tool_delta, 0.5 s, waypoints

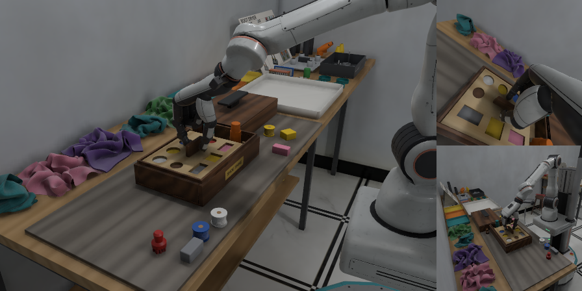R -59 433 903, -1 100 1, -85 -2 52, 15, tips 21 41 177, 22 92 178, 9 61 101, -14 57 91, -31 56 83. Camera 536, 0 44 90, 100 -1 0

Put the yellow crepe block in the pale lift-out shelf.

R500500482500500499499t500500500i499500500m499501504r500500502l500500501
